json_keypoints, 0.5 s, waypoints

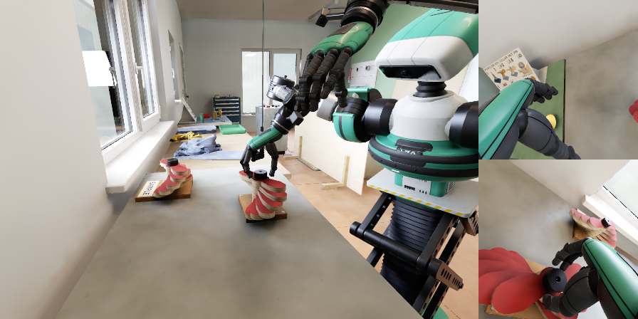R 487 -242 121, -2 0 -100, 80 -60 -2, 48, tips 16 14 124, 25 78 126, 6 77 125, -10 42 58, -22 41 53. L 524 -10 332, 0 0 -100, -100 0 0, 96, tips 15 12 123, 21 -106 124, 4 -106 125, -13 -107 122, -28 -104 102. Base. Camera 897 276 362, -52 -80 -29, -84 55 -2
{"right": {"points": [489.0, -242.4, 240.9, 459.5, -221.7, 121.4, 513.9, -262.4, 120.3], "thumb": [15.6, 14.1, 124.4], "index": [24.7, 77.5, 125.6], "middle": [6.0, 76.7, 125.2], "ring": [-9.9, 42.0, 58.0], "little": [-22.1, 41.4, 53.4]}, "left": {"points": [524.0, -9.5, 452.3, 465.9, -9.6, 332.3, 581.9, -9.6, 332.2], "thumb": [15.1, 12.0, 123.1], "index": [21.1, -105.7, 124.2], "middle": [4.0, -106.2, 125.3], "ring": [-12.5, -106.9, 121.5], "little": [-28.1, -104.4, 102.2]}, "base": [0.0, 0.0, 0.000]}

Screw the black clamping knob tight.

{"right": {"points": [487.7, -240.7, 241.3, 455.9, -254.1, 121.8, 515.5, -227.1, 120.9], "thumb": [14.8, 16.9, 124.4], "index": [23.9, 77.4, 125.2], "middle": [6.0, 77.1, 125.7], "ring": [-9.9, 40.2, 65.2], "little": [-21.4, 39.2, 58.9]}, "left": {"points": [524.2, -9.7, 452.2, 466.2, -9.8, 332.2, 582.2, -9.7, 332.2]}, "base": [0.3, -0.3, 0.001]}
